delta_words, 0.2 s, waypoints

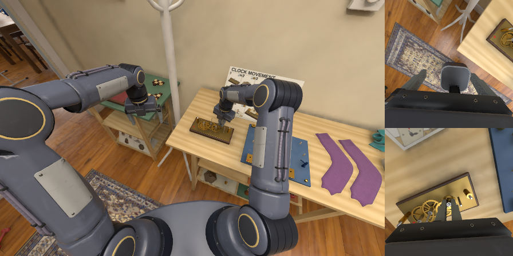R 171 658 553, 0 100 0, 75 0 -66, 10. L -200 486 426, 0 100 0, 99 0 11, 110. Base. Camera 736, 0 78 62, 100 0 0

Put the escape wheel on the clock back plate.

R down 6 tipaway 0 close 10 L right 0 tipaway 0 B500500500
